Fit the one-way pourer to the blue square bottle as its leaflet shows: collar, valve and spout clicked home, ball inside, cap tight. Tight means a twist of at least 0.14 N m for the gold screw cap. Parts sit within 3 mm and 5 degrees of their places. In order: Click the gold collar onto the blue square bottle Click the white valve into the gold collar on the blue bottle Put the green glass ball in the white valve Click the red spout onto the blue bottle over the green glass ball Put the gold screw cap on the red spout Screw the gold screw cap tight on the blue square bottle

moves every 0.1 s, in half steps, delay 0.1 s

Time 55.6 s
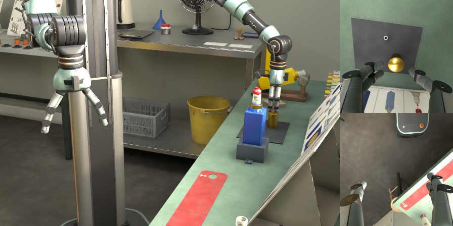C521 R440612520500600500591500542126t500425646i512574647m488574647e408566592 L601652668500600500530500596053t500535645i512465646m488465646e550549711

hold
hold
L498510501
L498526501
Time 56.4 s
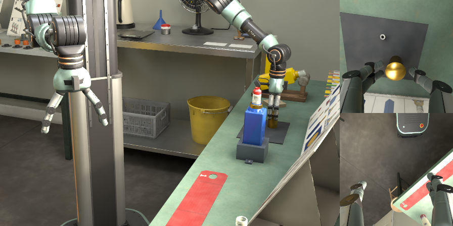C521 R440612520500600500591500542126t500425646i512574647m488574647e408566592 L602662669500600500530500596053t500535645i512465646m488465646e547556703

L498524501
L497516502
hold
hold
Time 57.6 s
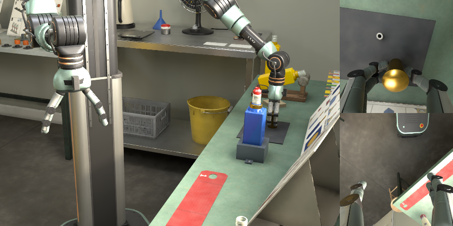C521 R440612520500600500591500542126t500425646i512574647m488574647e408566592 L602667669500600500530500596032t500525645i512476647m488476647e546558698

Lt500482494i500513496m500513496
Lt500472487i500522492m500522492
Lt500470485i500524490m500523490
L497494499t500470485i500526490m500525490
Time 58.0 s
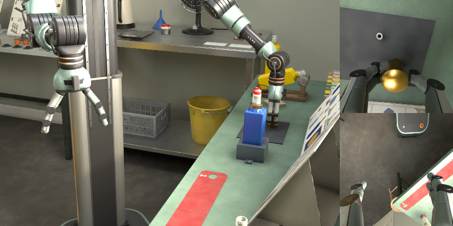C521 R440612520500600500591500542126t500425646i512574647m488574647e408566592 L602667669500600500530500596027t500522644i512477646m488477646e546558698

L497480499500498500500t500471486
L496464498
L491444487500494500500
L483434471500492500500
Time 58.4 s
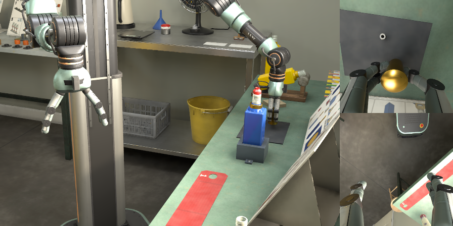C521 R440612520500600500591500542126t500425646i512574647m488574647e408566592 L601660667500600500527500596027t500521644i512478646m488478646e547555705

L473426453500490500500
L466424439498488501500
L463424431498486501500
L464428432501486502500
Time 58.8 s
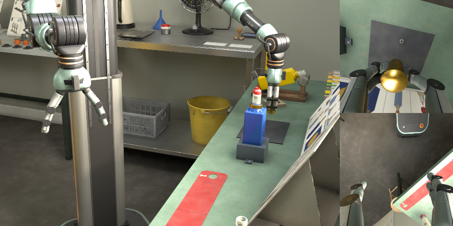C521 R440612520500600500591500542126t500425646i512574647m488574647e408566592 L595644654500600500519500598027t500521644i512478646m488478646e550549711

L467428433501488502500
L466424431498488501500
L464424432498488501500
L464424432500488500500
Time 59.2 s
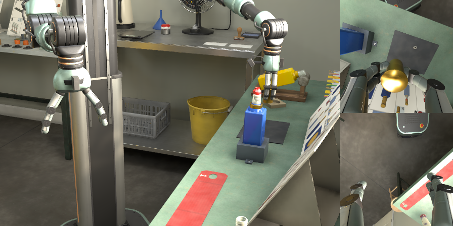C521 R440612520500600500591500542126t500425646i512574647m488574647e408566592 L588628639500600500509500600027t500521644i512478646m488478646e553548709

L465426434500486500500
L464426432500486500500
L464428428500488500500
L464436428500488500500
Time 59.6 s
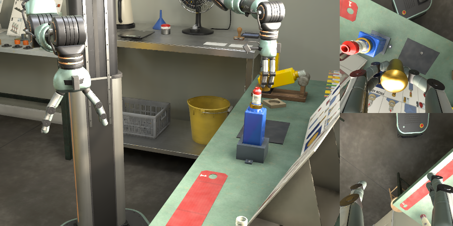C521 R440612520500600500591500542126t500425646i512574647m488574647e408566592 L580612623500600500499500600027t500521644i512478646m488478646e552553699

L465448434500490500500
L467460440500490500500
L472476447500492500500
L474492455500494500500
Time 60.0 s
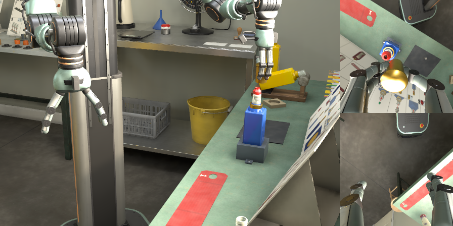C521 R440612520500600500591500542126t500425646i512574647m488574647e408566592 L574604610500600500491500600027t500521644i512478646m488478646e546561684

L483504471
L490508485500500500500
L495504496
hold
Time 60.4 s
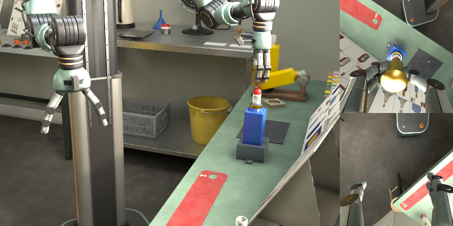C521 R440612520500600500591500543126t500425646i512574647m488574647e408566592 L572605605500600500490500600027t500521644i512478646m488478646e542564678

hold
hold
hold
L498502504497500499500
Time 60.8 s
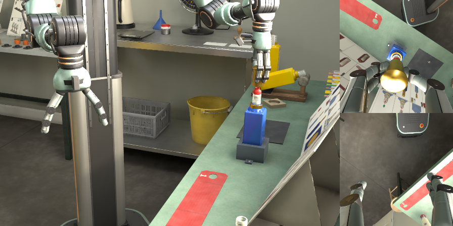C521 R440612520500600500591500542126t500425646i512574647m488574647e408566592 L572605605500600500490500600027t500521644i512478646m488478646e542564678

L497504507496500501500
L497506507
L498508504
L498512501
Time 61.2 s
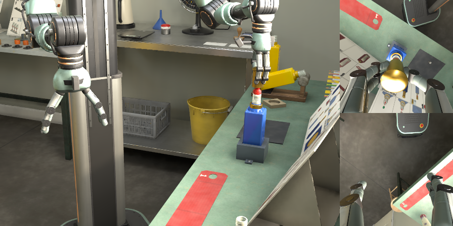C521 R440612520500600500591500542126t500425646i512574647m488574647e408566592 L572607606500600498490502600027t500521644i512478646m488478646e542564680

L498516501
L497520499
L497524499
L497530502
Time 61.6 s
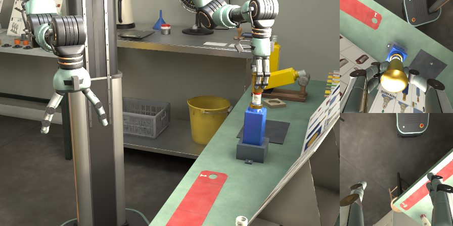C521 R440612520500600500591500542126t500425646i512574647m488574647e408566592 L572612605500600498490502600027t500521644i512478646m488478646e540565680

L498532504499500498500
L499524503
L498514501
L498508501
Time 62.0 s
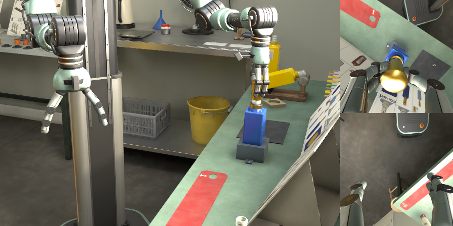C521 R440612520500600500591500542126t500425646i512574647m488574647e408566592 L572617606500600498491502600027t500521644i512478646m488478646e538566680

L498506501500508500500
L498502501500546500500
L499500503500586500500
L501500502500604500500
